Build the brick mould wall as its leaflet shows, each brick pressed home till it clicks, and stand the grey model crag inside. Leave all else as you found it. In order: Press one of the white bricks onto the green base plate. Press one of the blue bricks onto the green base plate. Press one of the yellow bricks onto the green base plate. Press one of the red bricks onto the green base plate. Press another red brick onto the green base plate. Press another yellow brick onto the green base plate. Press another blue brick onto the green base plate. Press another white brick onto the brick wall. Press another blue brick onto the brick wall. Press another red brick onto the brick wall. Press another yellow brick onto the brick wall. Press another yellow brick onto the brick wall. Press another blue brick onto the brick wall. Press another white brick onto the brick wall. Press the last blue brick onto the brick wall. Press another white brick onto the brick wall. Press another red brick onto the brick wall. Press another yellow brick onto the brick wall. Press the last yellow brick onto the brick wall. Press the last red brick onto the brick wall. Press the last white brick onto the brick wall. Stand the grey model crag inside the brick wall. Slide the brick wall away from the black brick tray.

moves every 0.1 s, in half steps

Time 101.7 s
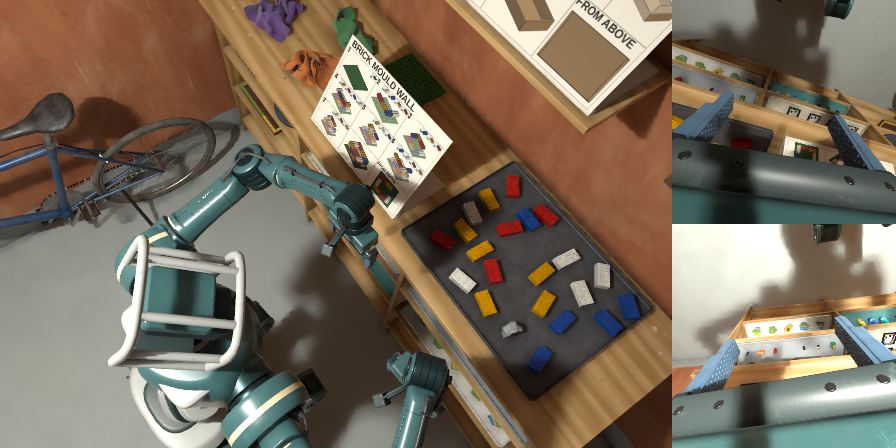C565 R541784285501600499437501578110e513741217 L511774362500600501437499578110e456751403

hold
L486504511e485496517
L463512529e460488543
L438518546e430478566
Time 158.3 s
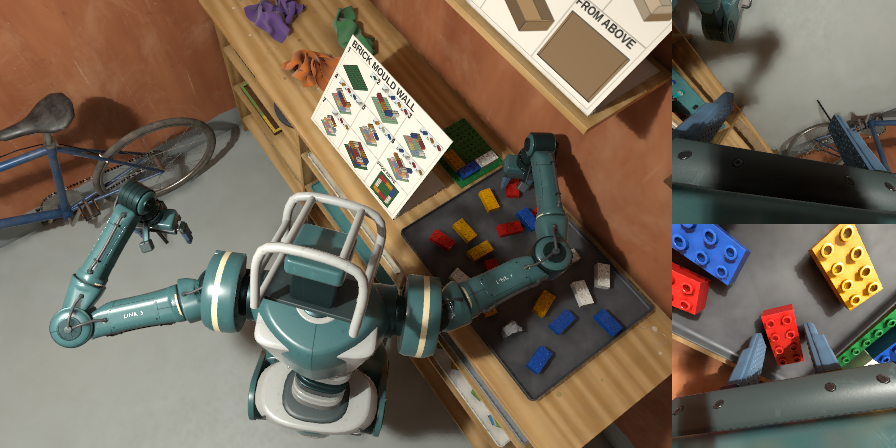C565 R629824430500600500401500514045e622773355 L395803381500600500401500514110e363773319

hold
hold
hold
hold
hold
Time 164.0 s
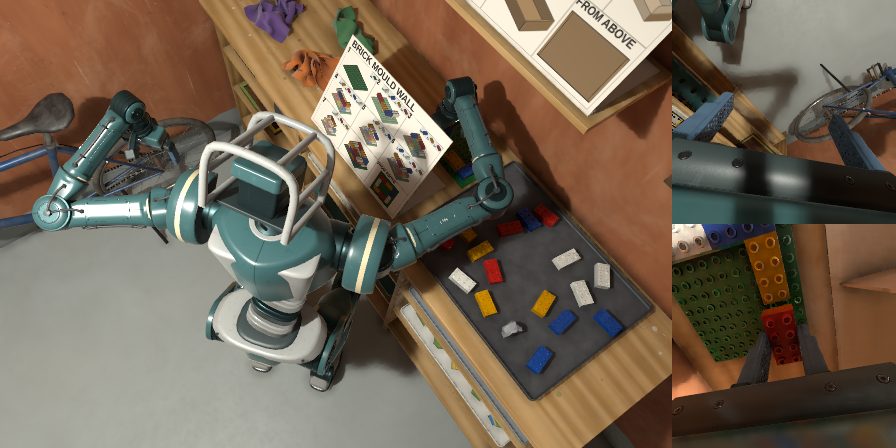C565 R581815466500600500415500447030e594769392 L380803442500600500405500530110e337773386

R501498497
hold
hold
hold
R501512502
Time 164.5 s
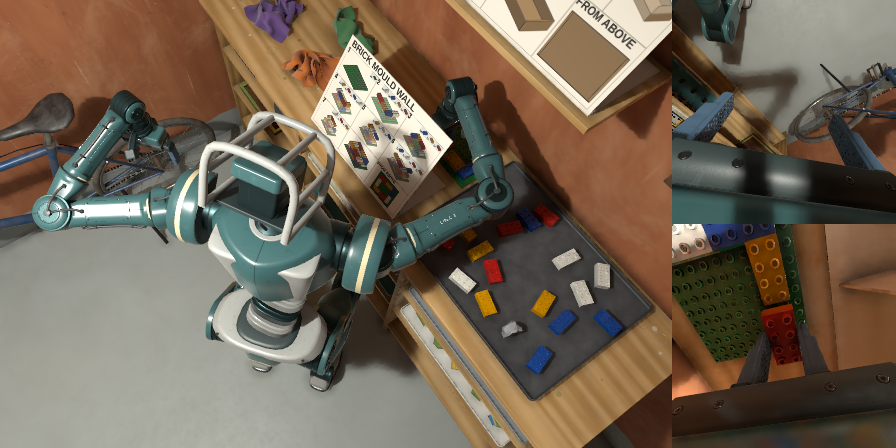C565 R581815465500600500415500447030e594768391 L380803442500600500405500530110e337773386

R499524503
R498530501
R500528500
R502520499
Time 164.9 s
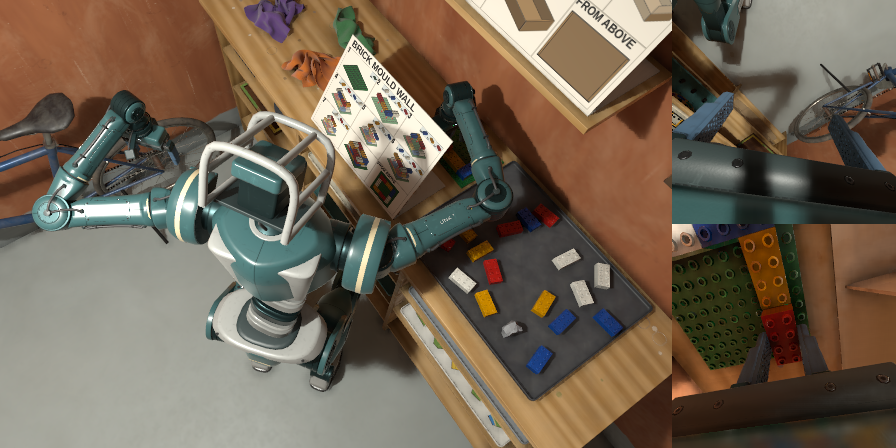C565 R581820466500600500415500447030e594771391 L380803442500600500405500530110e337773386

R501514497
R499510498
R500508500
R500506500
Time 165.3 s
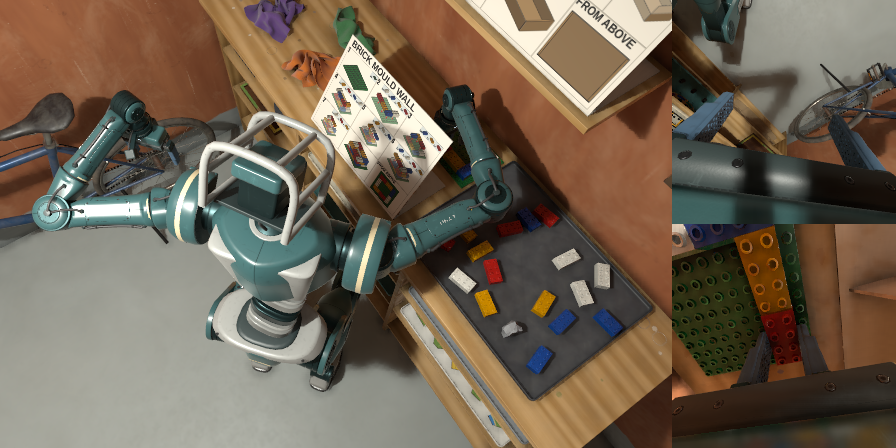C565 R581823465500600500415500447030e594772391 L380803442500600500405500530110e337773386

R500504500
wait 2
R500514500
R500522500
R500530500497500499500
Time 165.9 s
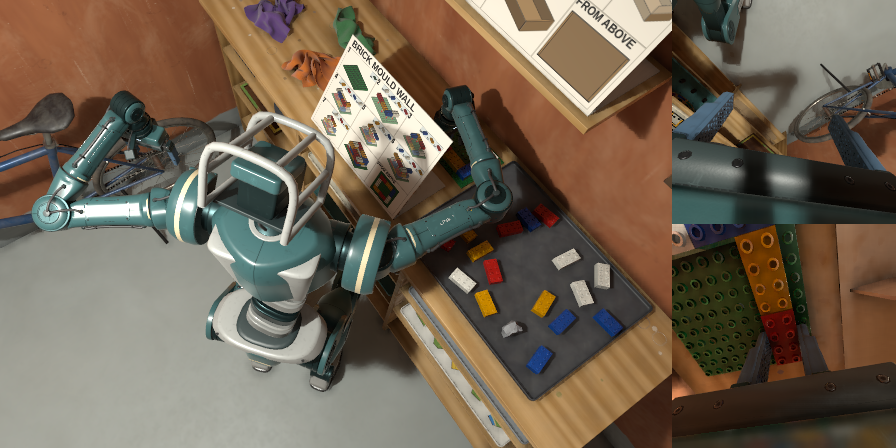C565 R581823465500600500415501447030e594772391 L380802442500600500405500530110e337773386

R502536499
R502536499498500501500
R502528499
R502516499
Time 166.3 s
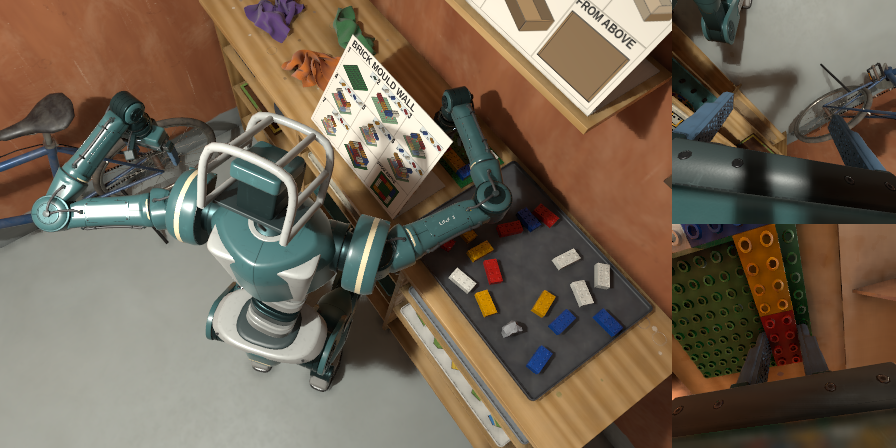C565 R581824465500600501415501447031e594773391 L380803442500600500405500530110e337773386

R502504499e499494503
R502502499e499494503
Re499496503
R499500498
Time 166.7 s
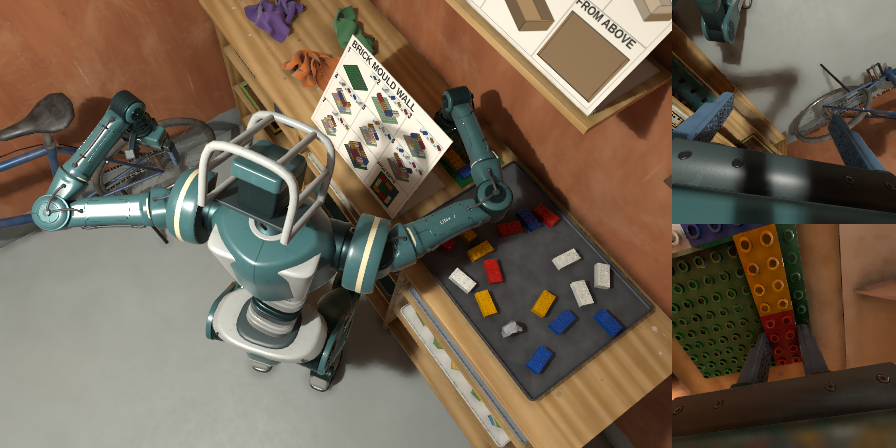C565 R581824466500600500415500447030e594772391 L380803442500600500405500530110e337772385

hold
R499500498498500501515
hold
hold
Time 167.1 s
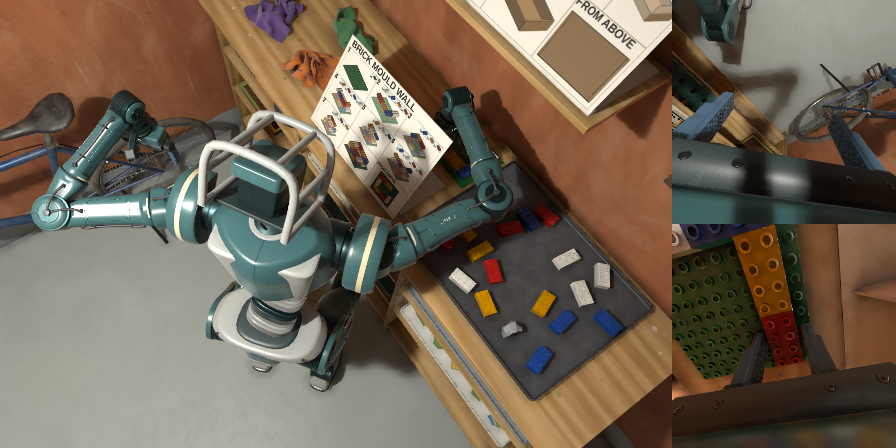C565 R581824465500600500415500447044e594772391 L380803442500600500405500530110e337772385

hold
R500496500
R504472498
R510448493
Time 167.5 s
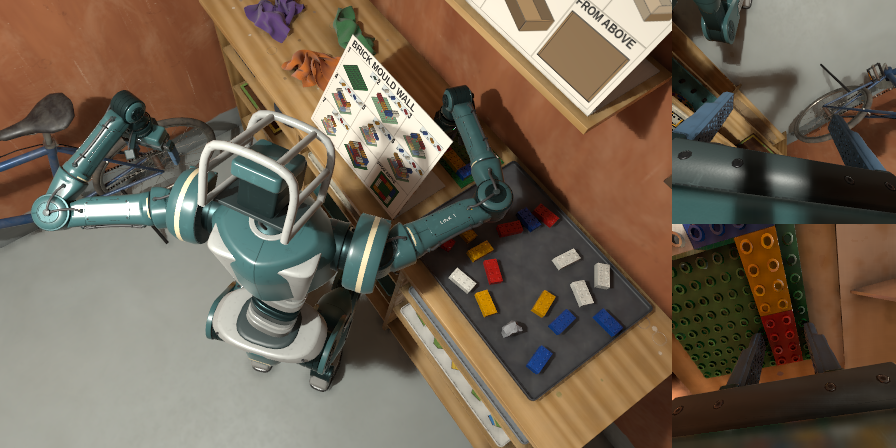C565 R581822465500600499415500447045e594771391 L380803442500600500405500530110e337772385

R537450470500496500500
R563470446500490500500
R572486424500486500500
R565492411500486500500
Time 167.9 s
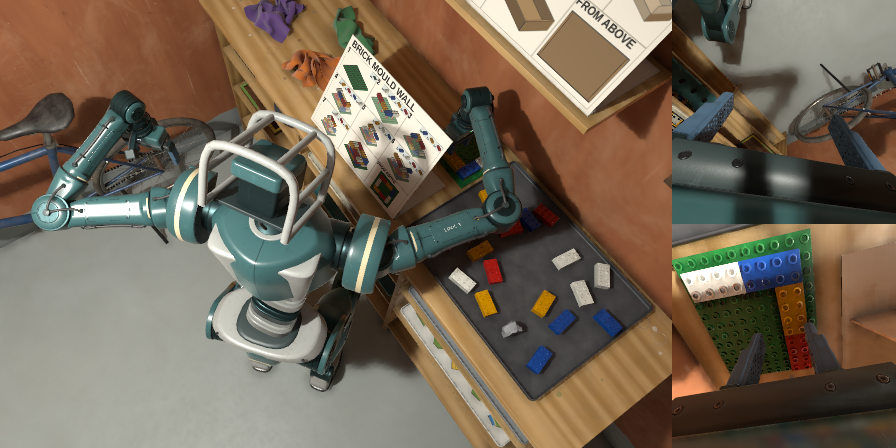C565 R592814455500600500419500442045e598770380 L380803442500600500405500530110e337772385

R547492401500486500500
R528492394500486500500
R507492389500486500500
R488494387500486500500
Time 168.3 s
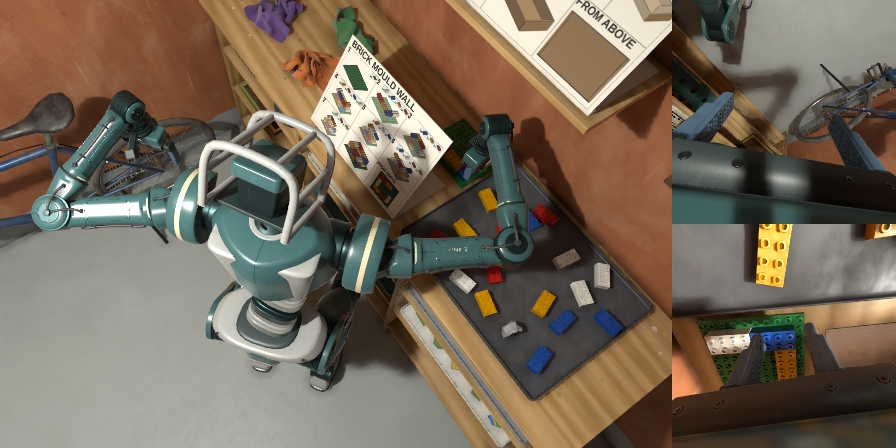C565 R599813433500600500425500434045e602772358 L380803442500600500405500530110e337772385

R470494390500486500500
R456494394498486501500
R445494398498486501500e480518411
R437494402498486501500e475522414
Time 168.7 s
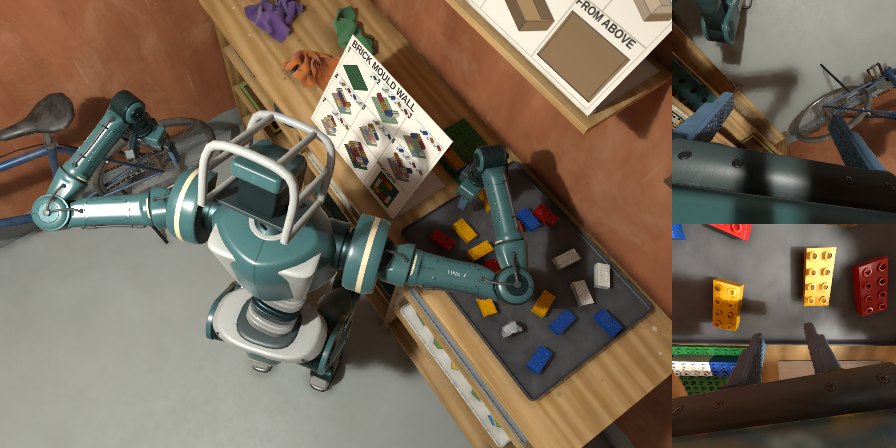C565 R591811410501600501432501426045e599775337 L380803442500600500405500530110e337773386

R431496407498486501500e472526422 Le497506504
R430498414499488503500
R442508433499490503500
R458518452
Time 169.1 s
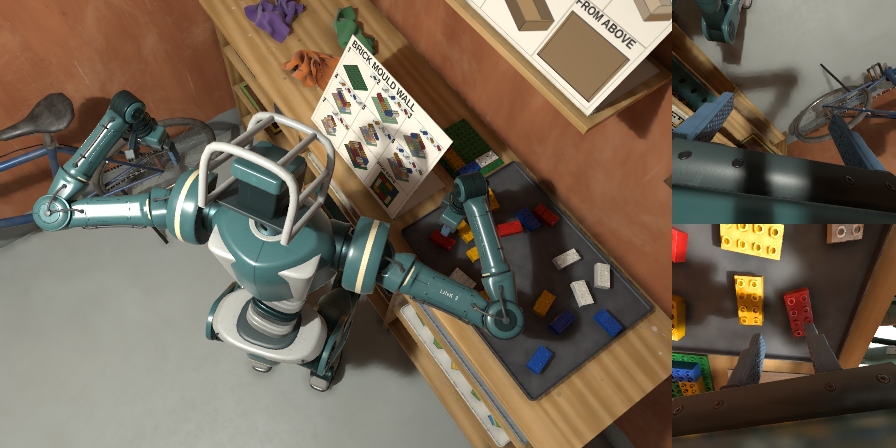C565 R578812392501600501439501421045e592779321 L380802442500600500405500530110e337773386

R477514476498498501500
hold
R500500500
hold
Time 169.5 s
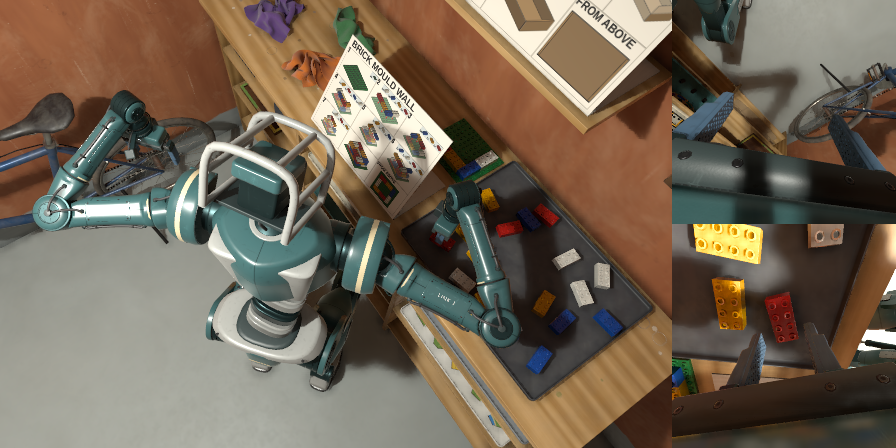C565 R575813389501600500440500420045e590780318 L380803442500600500405500530110e337773386

R500504500
R504518498
R505532497500502500500
R504542498e491506487
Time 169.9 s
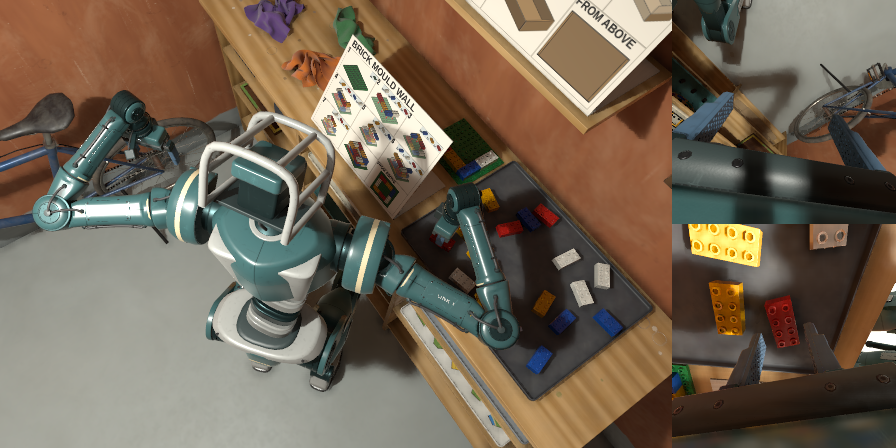C565 R576817388500600500439500421045e590780317 L380803442500600500405500530110e337773386

R502544499
R501534502
R500520500
R500508500
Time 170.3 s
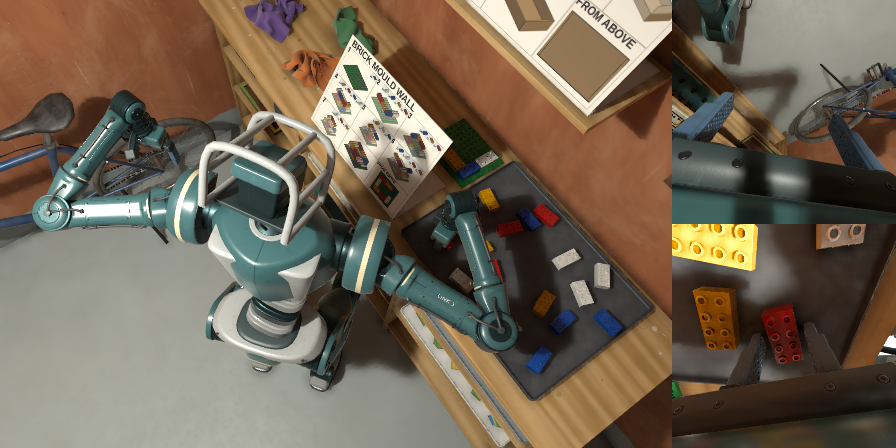C565 R576824389500600500439500421045e588780315 L380803442500600500405500530110e337773386

hold
hold
R500500500500500500477
hold
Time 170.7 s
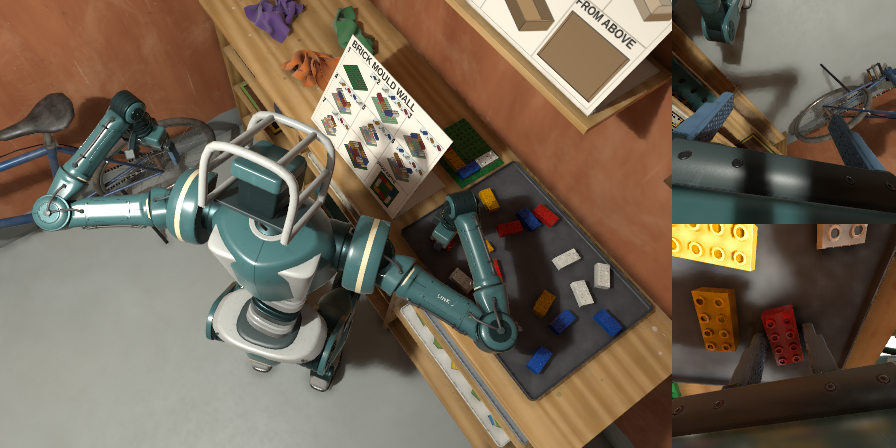C565 R576825389500600500439500421038e588780315 L380803442500600500405500530110e337773386

hold
hold
hold
hold
R500494500
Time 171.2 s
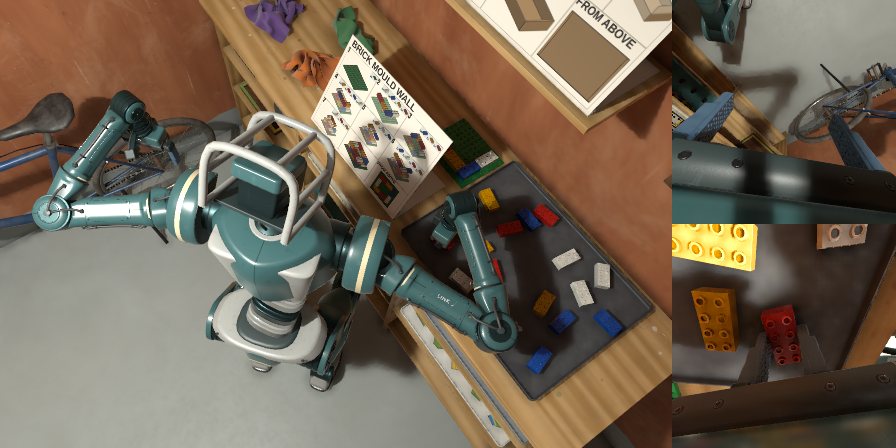C565 R576825389500600500439500421030e588780315 L380803442500600500405500530110e337773386

R501466502
R509440509500502500500
R534446532500506500500
R561466559500510500500
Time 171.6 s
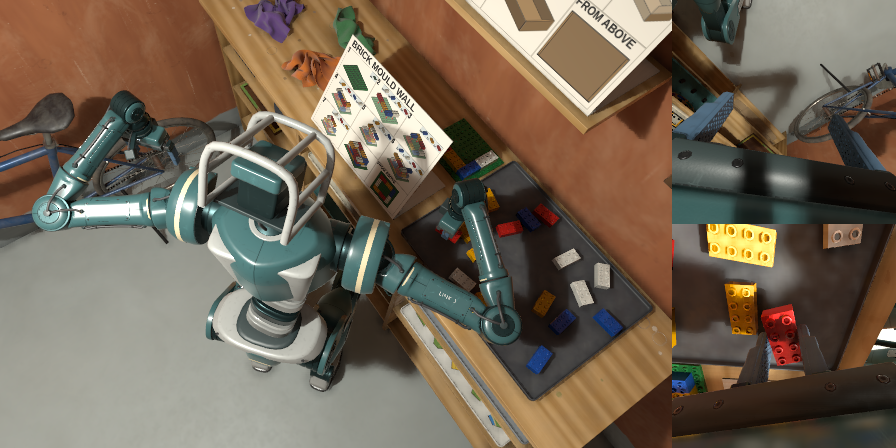C565 R580814393500600500437500422030e591779319 L380803442500600500405500530110e337773386

R574484577500512500500
R574494581500514500500
R570498586500514500500
R563498591501514497500
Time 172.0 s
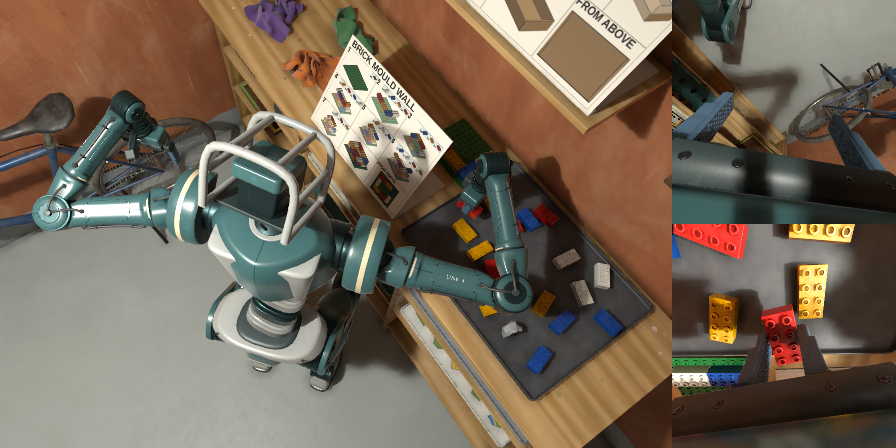C565 R594813408499600500430499428030e598775335 L380803442500600500405500531110e337773386

R557498597501514497500
R552498599501514497500
R545498603501514497500e508480597
R539498606501514497500e501474600
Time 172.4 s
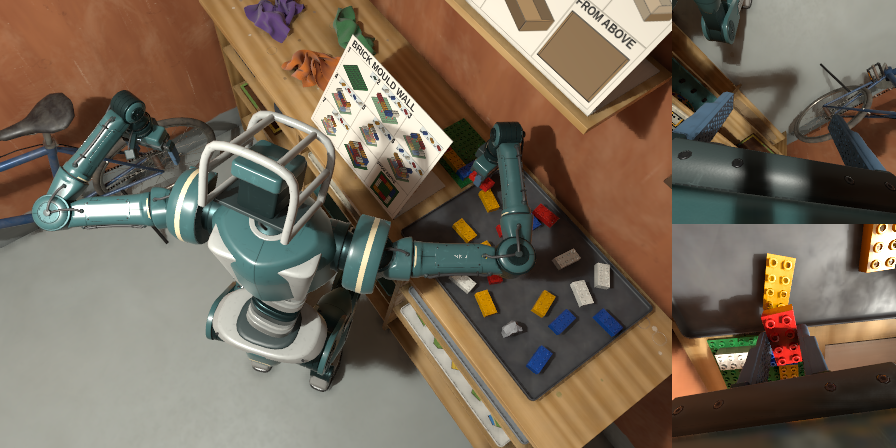C565 R605812432499600499423499437030e601772355 L380802442500600500405500530110e337773386

R532498609501514497500
R525498608501512497500
R517498610501512497500
R512500606502512499500
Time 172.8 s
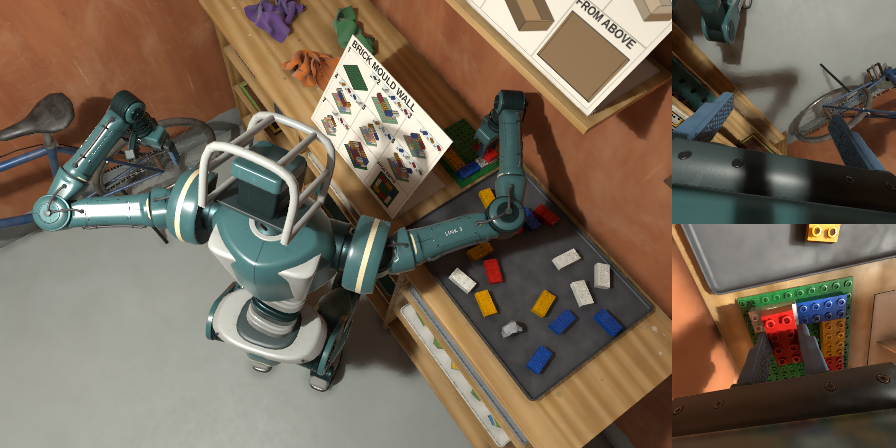C565 R609811452499600499418499443030e599768379 L380802442500600500405500530110e337773386

R506514580502510499500
R503524550501506497500
R504520525
R502510513
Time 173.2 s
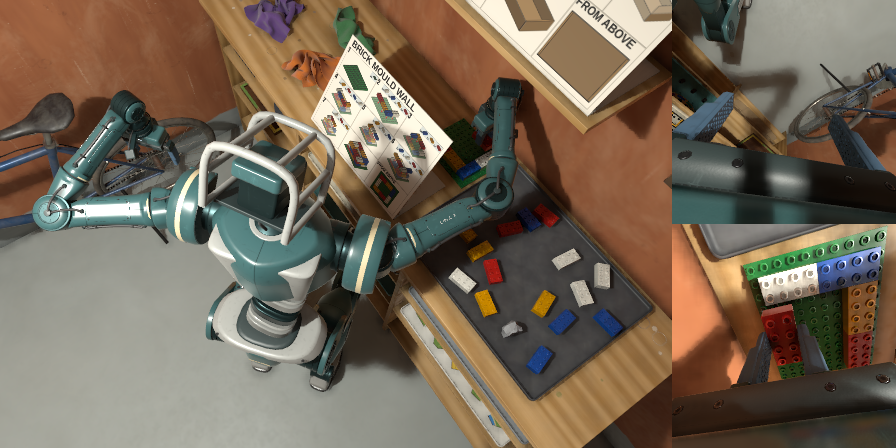C565 R610815464500600499415500447030e594769391 L380803442500600500405500530110e337773386

hold
hold
hold
R497512499
R496522500
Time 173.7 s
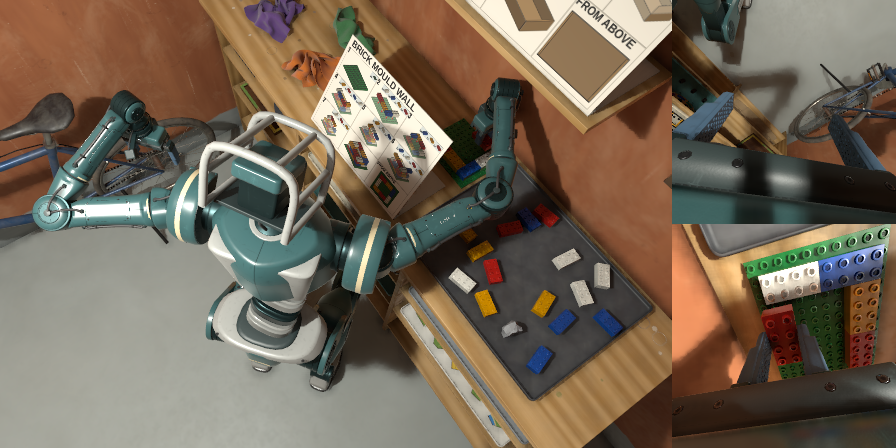C565 R610816465500600500415500447030e594769392 L380803442500600500405500530110e337773386

R497528499
R499526498
R501522497500502500500
R502516499
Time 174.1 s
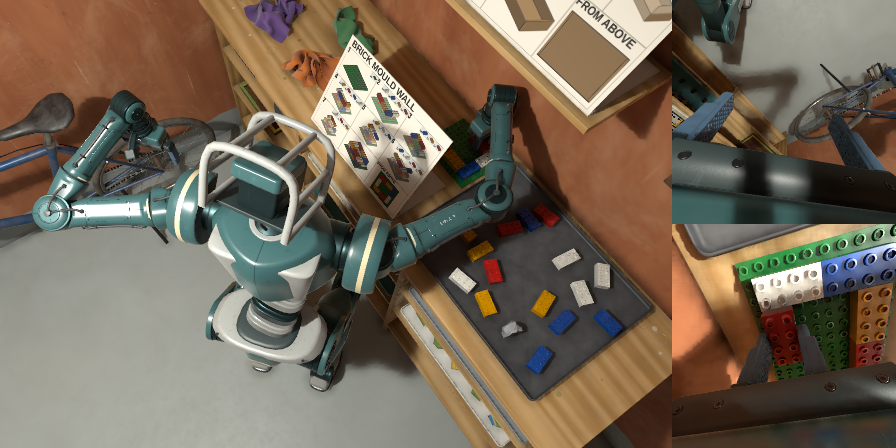C565 R609821464500600500415500447030e594772391 L380803442500600500405500530110e337773386

R500510500
R500508500
hold
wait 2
R500514500
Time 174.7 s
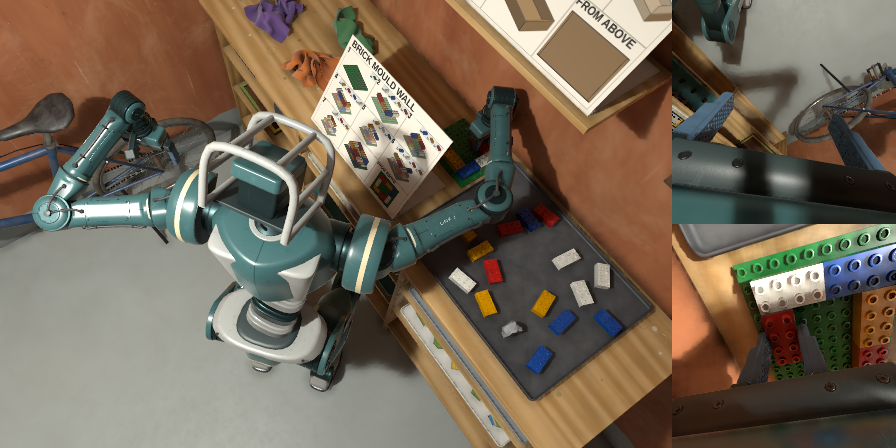C565 R609823465500600500415500447030e594772391 L380803442500600500405500530110e337773386

R500524500
R502530499
R502536499e500504500
R501538497
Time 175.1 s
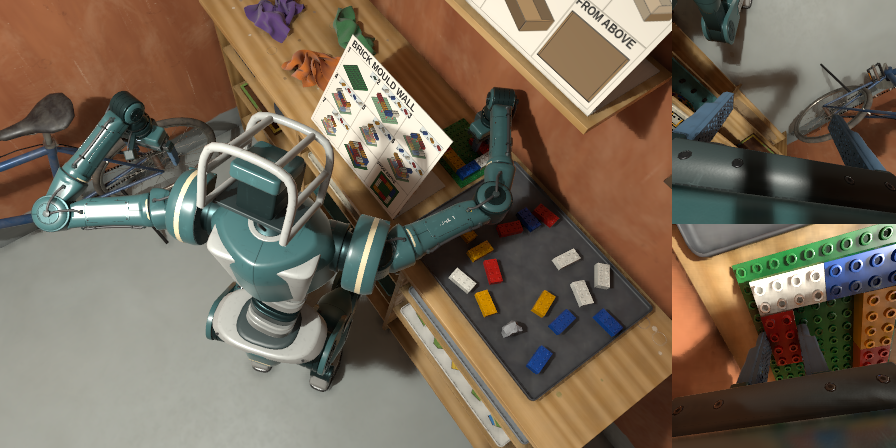C565 R609824465500600501415501447031e594772391 L380803442500600500405500530110e337773386

R501530497
R501516497
R502504499
R500502500
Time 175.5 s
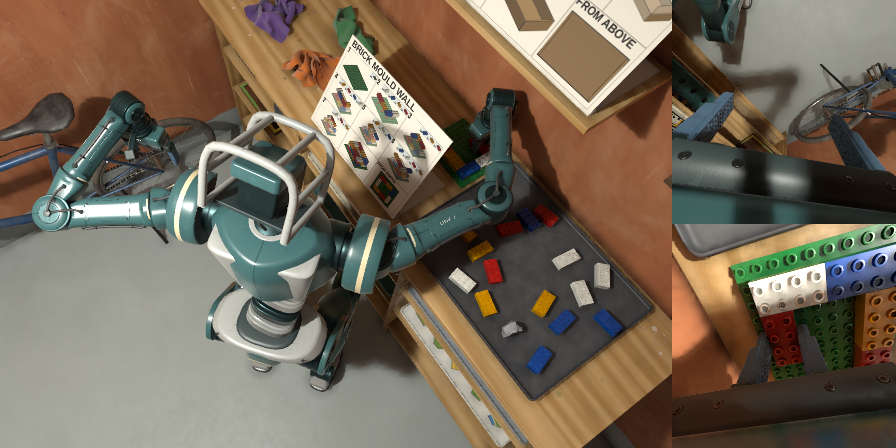C565 R609824465500600500415500448030e595772390 L380803442500600500405500530110e337773386

hold
hold
hold
R499502498498500501515
hold
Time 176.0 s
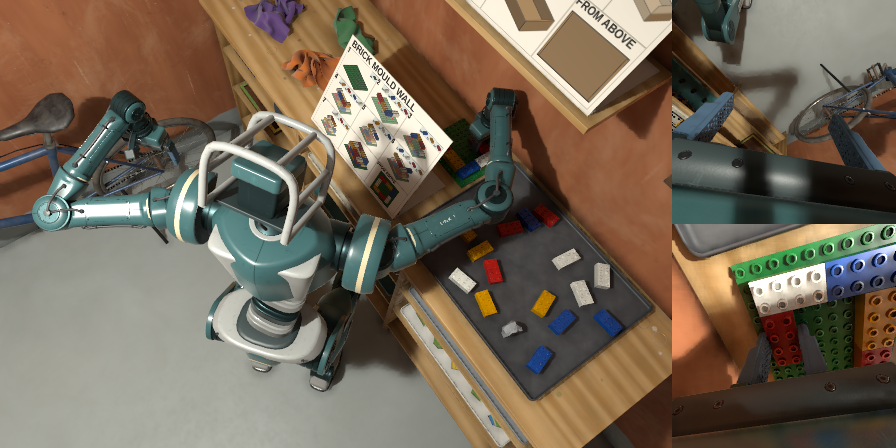C565 R609824465500600500415500448034e594772391 L380802442500600500405500530110e337773386

hold
hold
R502484499
R500456496
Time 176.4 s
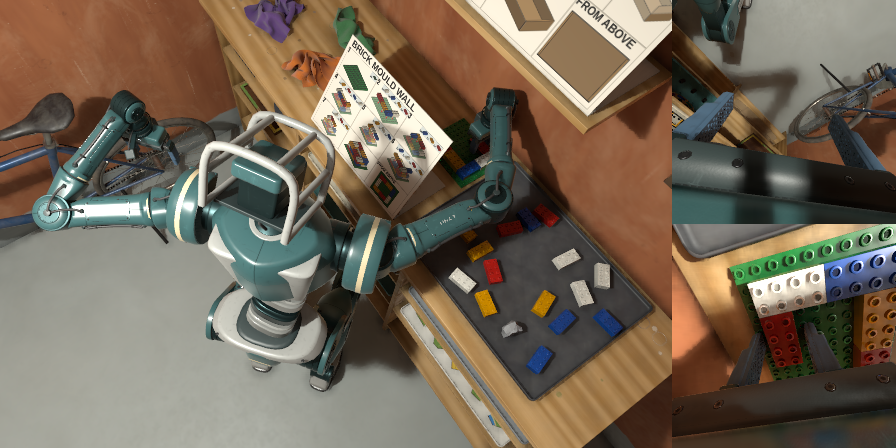C565 R609823464500600499415500448045e594772391 L380802442500600500405500530110e337773386

R498442474
R493452436500504500500
R492472408500506500500
R490486395500506500500
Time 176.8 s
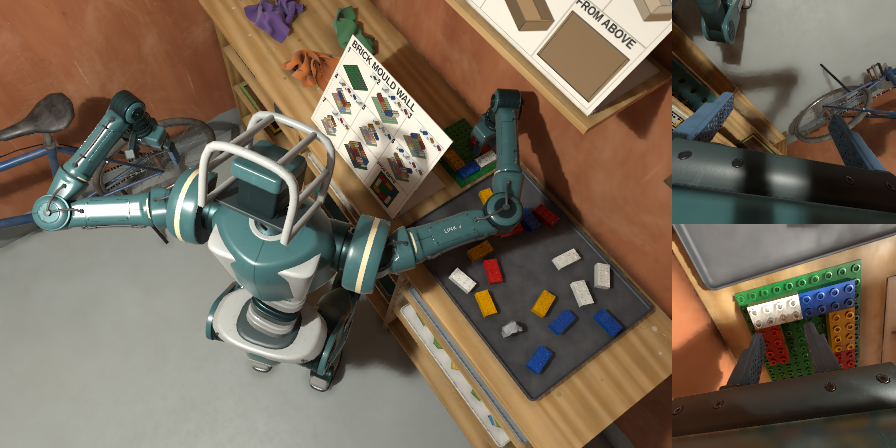C565 R608814453501600500414500450045e599769379 L380803442500600500405500530110e337773386

R489494389499506503500
R489498389499508503500
R489498389499508503500
R489498389498506501500
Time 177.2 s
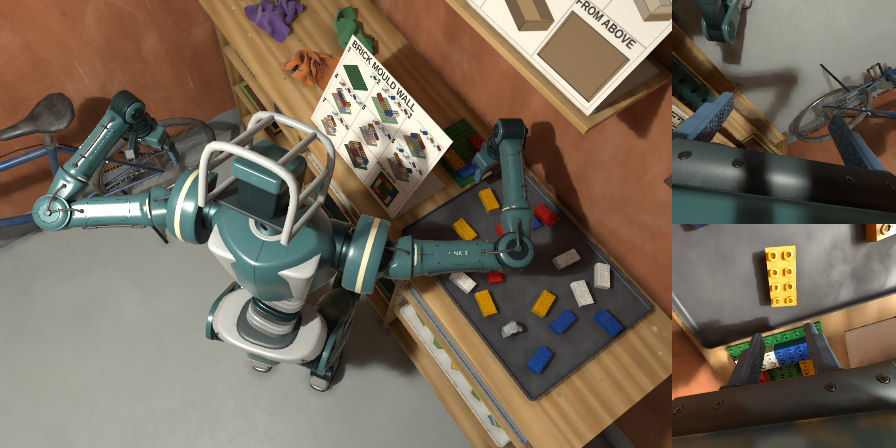C565 R607812430500600500411500454045e602772355 L380803442500600500405500530110e337773386

R489498389498506501500
R489498389498506501500
R489498389499506503500
R489498389499508503500e464528402 Le498500501
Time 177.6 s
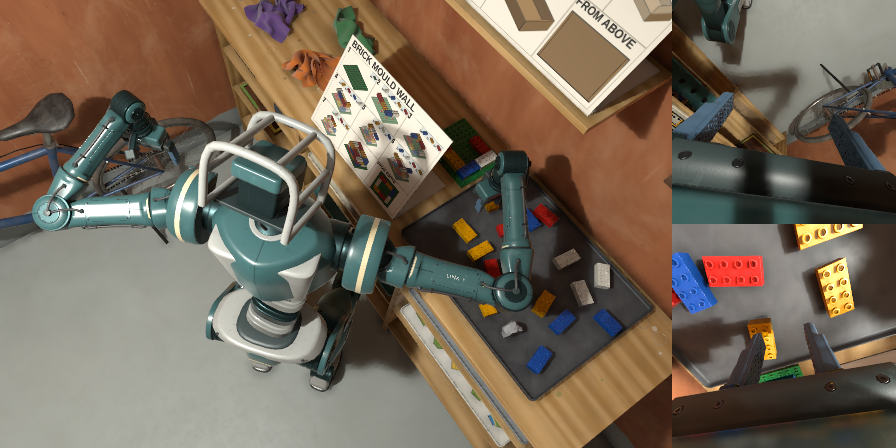C565 R605812406500600500409500458045e597775333 L380803442500600500405500530110e337773386

R489498389500508500500
R490498391500506500500
R490498391498506501500e440504407
R490498391498506501500e428482402
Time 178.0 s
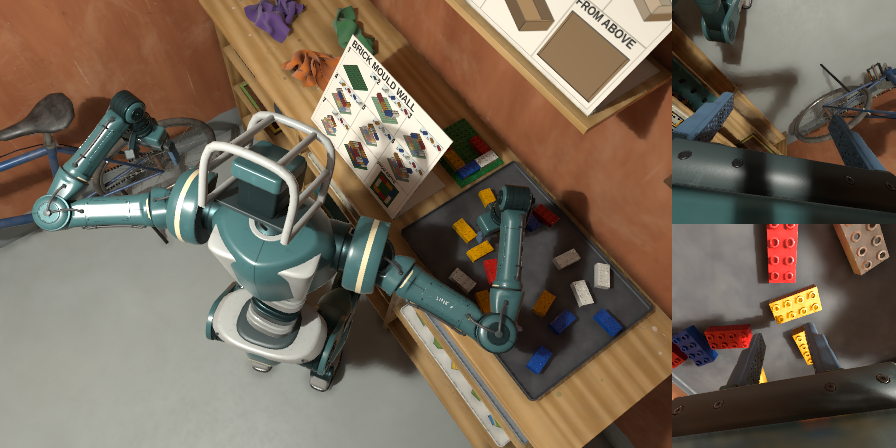C565 R603811383500600501407501463045e587780313 L380802442500600500405500530110e337773386

R491498388498506501500e415464406 Le501502502
R492496390498508501500e404454411
R493496392500508500500e402458424 Le501496497
R492498394500506500500
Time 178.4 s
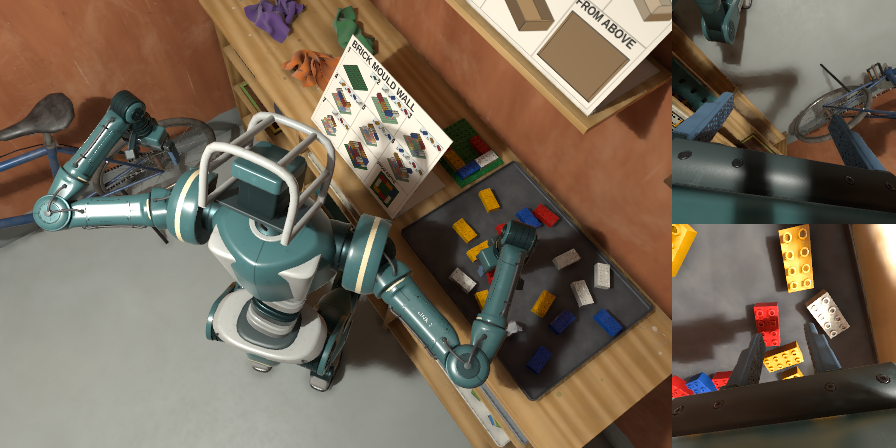C565 R601811359500600500405500468045e567772294 L380803442500600500405500530110e337774386

R493504410500504500500
R494516429500504500500
R496518457
hold
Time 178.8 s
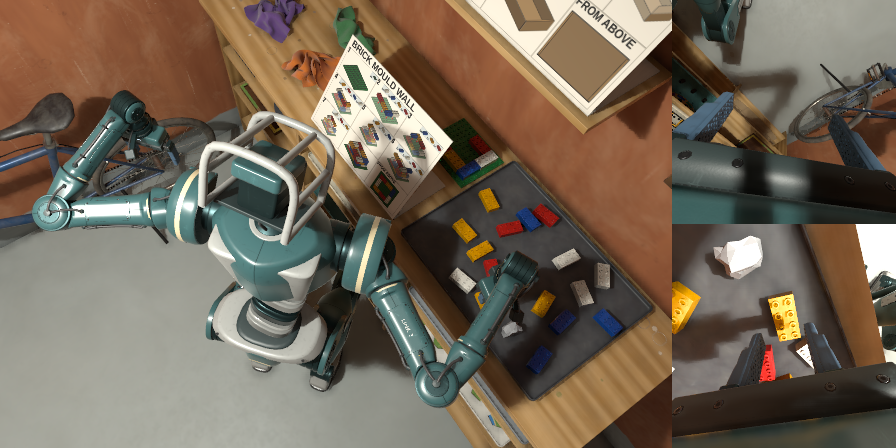C565 R600813344500600501404500470045e553773286 L380803442500600500405500530110e337773386

R501502497
hold
hold
R498516501500502500500
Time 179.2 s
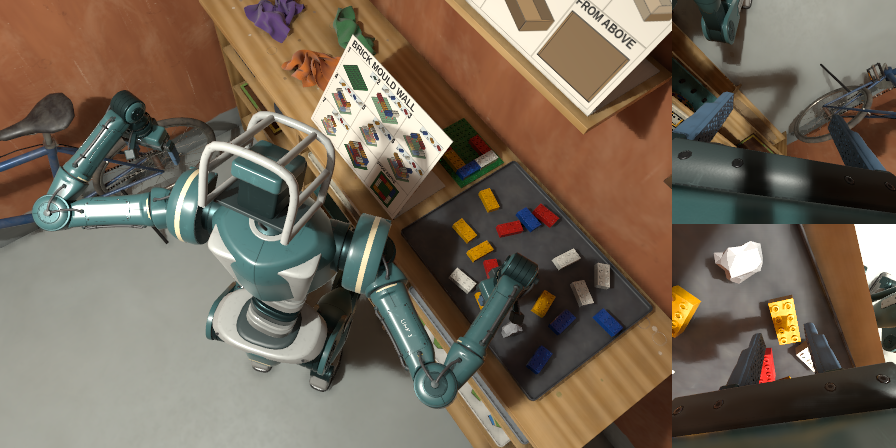C565 R600814344500600500404500471045e553773286 L380803442500600500405500530110e337773386

R496534500500504500500
R496544500e494516496
R498542501e496514496
R500534500e496510502
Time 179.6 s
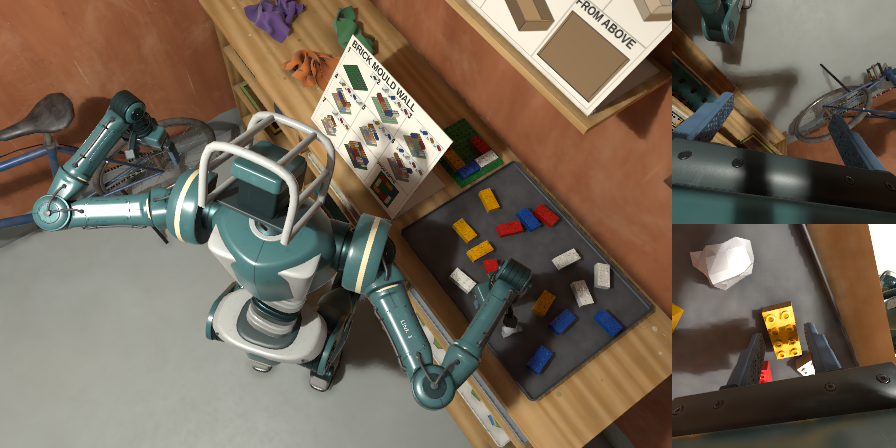C565 R599823344500600500404500472045e552776286 L380803442500600500405500530110e337773386

R500522500e498504501
Re500502500
R500502500
hold
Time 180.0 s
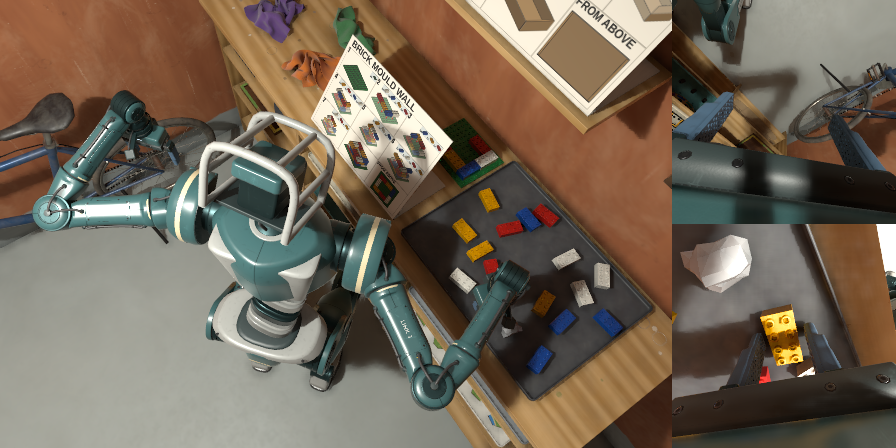C565 R599825344500600500404500472045e551776285 L380803442500600500405500530110e337773386

R500500500500500500477
hold
hold
hold
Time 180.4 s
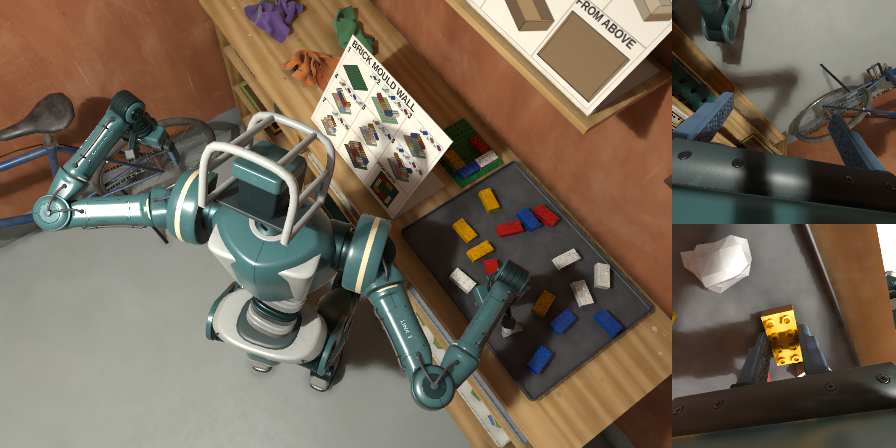C565 R599825344500600500404500472031e551776285 L380803442500600500405500530110e337773386

hold
hold
R500494500
R500466500
R501436502e509486504
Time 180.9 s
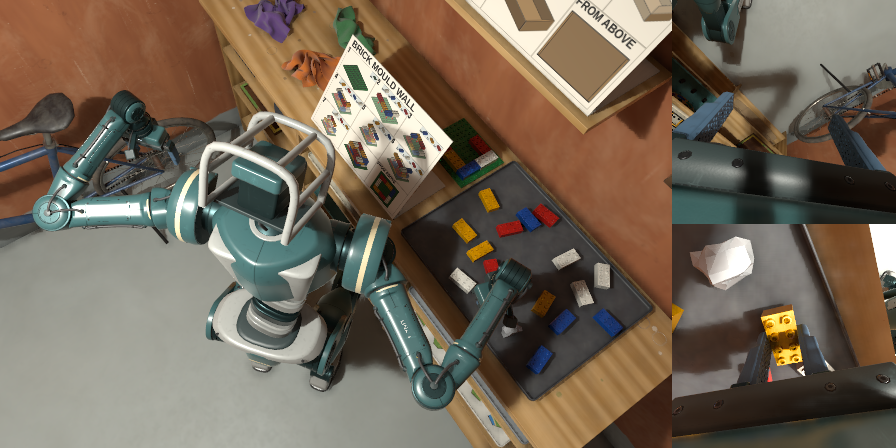C565 R599820344500600500404500472030e551775285 L380802442500600500405500530110e337773386

R503416514e526482512
R505418533498498501500
R508446565498496501500
R513480594500496500500e580464547
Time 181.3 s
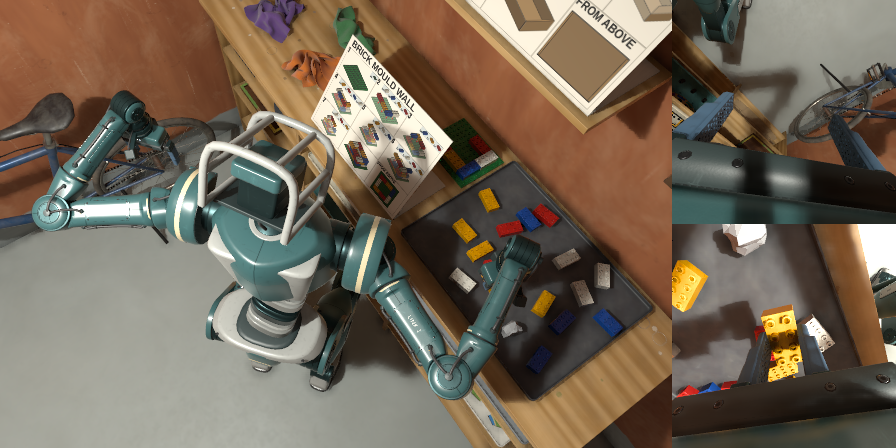C565 R600806354500600500405500470030e560771290 L380803442500600500405500530110e337773386

R515500606500494500500e586464560
R513506607501494502500
R512506608501494502500
R510506609500494500500
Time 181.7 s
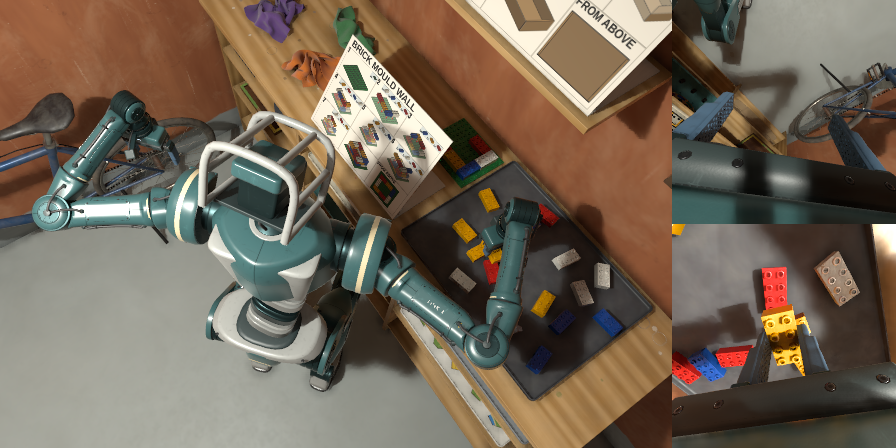C565 R603807374499600499406499467030e579766304 L380803442500600500405500530110e337773386

R508506610502494499500
R507506608502494499500
R507504608502492499500
R505504609500492500500
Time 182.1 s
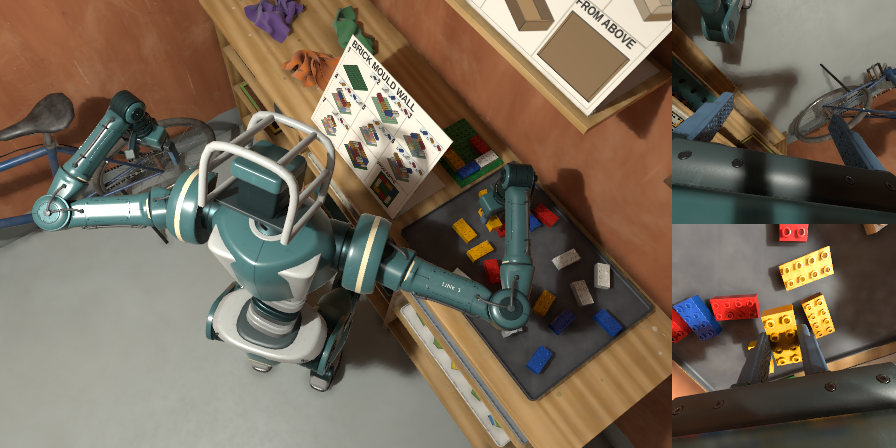C565 R605808400499600500408499461030e594769324 L380803442500600500405500530110e337773386

R504504610500494500500
R503506608501494497500
R502506606501494497500
R501504609502494499500e513522612
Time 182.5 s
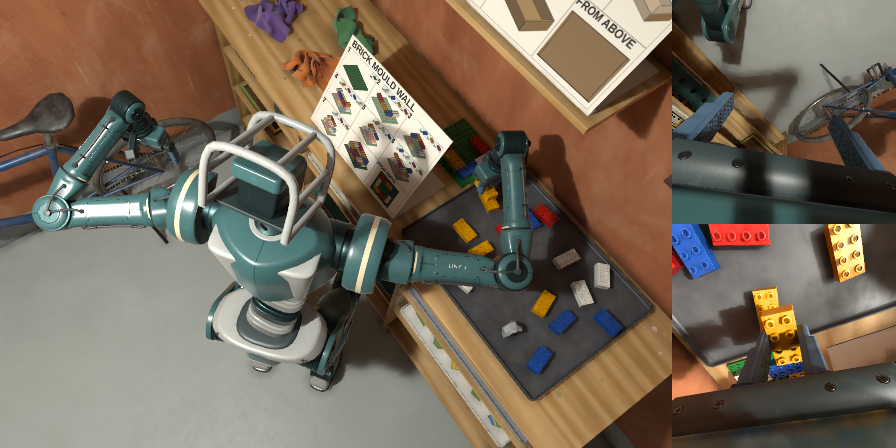C565 R605809423499600500409499457030e601777349 L380802442500600500405500530110e337773386

R499504610502494499500e504514612
R497504611502492499500e495508612
R496506609501492497500
R495504607501494497500
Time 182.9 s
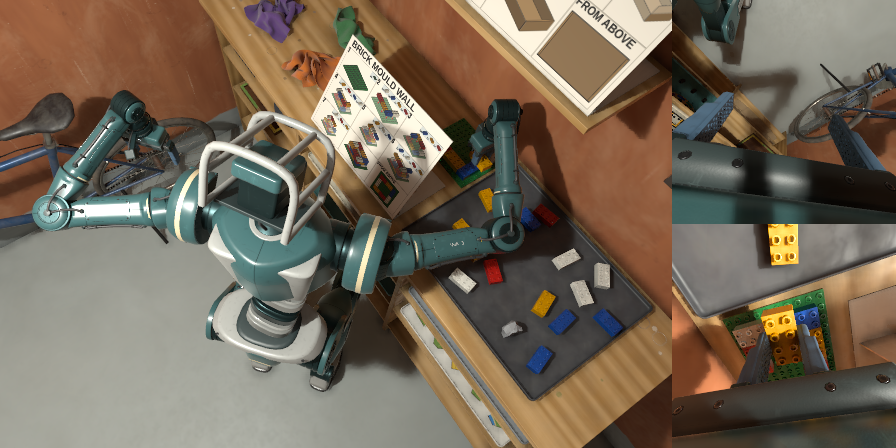C565 R604810446500600499412499453030e600780373 L380802442500600500405500530110e337773386

R494504608502494499500
R495504610502494499500
R495506606501494497500
R494510599501494497500
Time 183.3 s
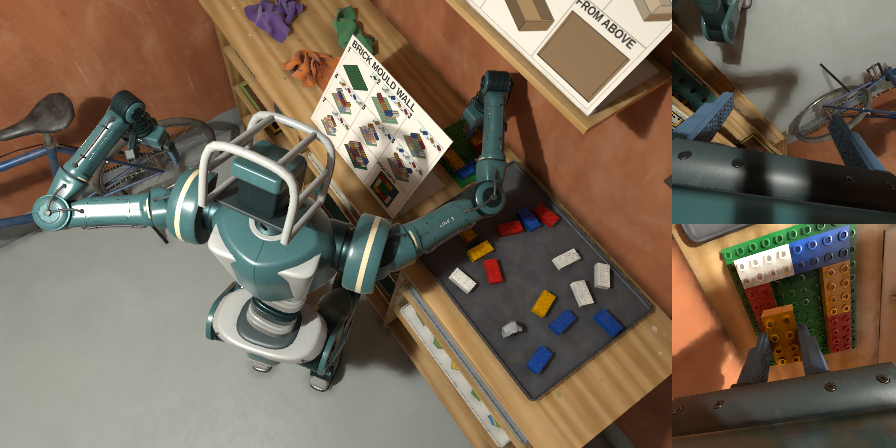C565 R602811469499600499414499449030e592779396 L380802442500600500405500530110e337773386

R496518576
R498524546504498498500
R502518521504498498500
R503510510
